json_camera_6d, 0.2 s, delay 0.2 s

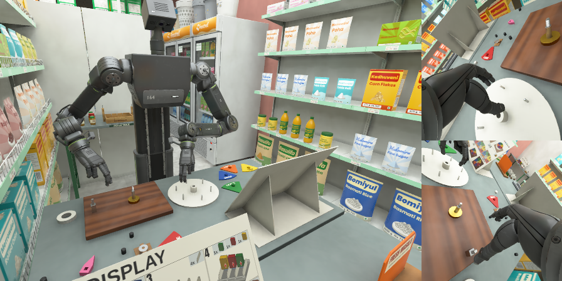R -400 136 765, -3 95 32, 91 16 -38, 81, tips 13 -11 103, 20 89 104, 5 89 105, -8 34 56, -18 33 50. L -116 153 921, -4 95 32, -5 -32 95, 50, tips 13 -8 104, 20 -71 105, 5 -70 106, -8 -33 55, -18 -33 50. Base. Camera 540, 3 -95 -32
{"right": {"position": [-0.400, 0.136, 0.765], "rotation": [0.415, -0.282, 0.865, 0.910, 0.159, -0.384], "gripper": 0.081, "thumb": [0.013, -0.011, 0.103], "index": [0.020, 0.089, 0.104], "middle": [0.005, 0.089, 0.105], "ring": [-0.008, 0.034, 0.056], "little": [-0.018, 0.033, 0.050]}, "left": {"position": [-0.116, 0.153, 0.921], "rotation": [-0.998, -0.021, -0.063, -0.053, -0.322, 0.945], "gripper": 0.050, "thumb": [0.013, -0.008, 0.104], "index": [0.020, -0.071, 0.105], "middle": [0.005, -0.070, 0.106], "ring": [-0.008, -0.033, 0.055], "little": [-0.018, -0.033, 0.050]}, "base": [0.000, 0.000, 0.000]}

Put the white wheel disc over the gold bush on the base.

{"right": {"position": [-0.400, 0.136, 0.765], "rotation": [0.415, -0.280, 0.866, 0.909, 0.160, -0.384], "gripper": 0.081, "thumb": [0.013, -0.010, 0.103], "index": [0.019, 0.089, 0.104], "middle": [0.005, 0.089, 0.105], "ring": [-0.008, 0.034, 0.055], "little": [-0.018, 0.033, 0.050]}, "left": {"position": [-0.005, 0.154, 0.971], "rotation": [-0.896, 0.115, -0.430, -0.444, -0.305, 0.843], "gripper": 0.050, "thumb": [0.013, -0.008, 0.104], "index": [0.020, -0.071, 0.105], "middle": [0.005, -0.071, 0.106], "ring": [-0.008, -0.034, 0.055], "little": [-0.017, -0.033, 0.049]}, "base": [0.000, 0.000, 0.000]}
